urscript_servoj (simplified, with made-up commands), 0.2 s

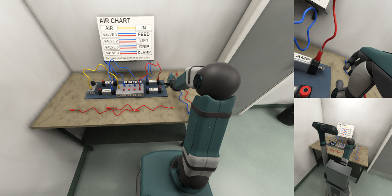R joints 3 21 117 -19 19, 671 -4 927, 42 18 -89, 88 -30 36, 18, tips 17 24 107, 17 70 108, 6 44 75. Torso joints 524. Base. Head 0 49. Camera 18 172 1473, 66 0 -75, -1 -100 0
servoj([0.0473, 0.3747, 2.0497, -0.3392, 0.3315])
rq_move(207)
set_thumb([0.017, 0.024, 0.107])
set_index([0.017, 0.070, 0.108])
set_middle([0.006, 0.044, 0.075])
set_torso([0.524])
set_base([0.000, 0.000, 0.0000])
set_head([-0.0072, 0.8486])

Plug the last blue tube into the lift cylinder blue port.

servoj([0.1085, 0.5039, 1.8361, -0.2098, 0.5031])
set_head([-0.0084, 0.8490])
